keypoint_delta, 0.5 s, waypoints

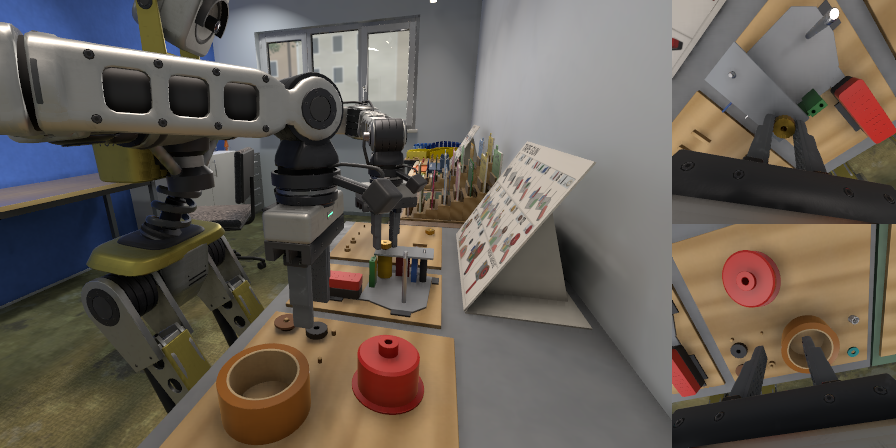R -31 200 341, 0 100 0, -29 0 -96, 44. L 94 241 645, 0 100 0, -96 0 -29, 24. Base. Camera 323, -1 30 95, 100 2 0

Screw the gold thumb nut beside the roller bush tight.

R500500500 L501500500487500488511500511 B500500500
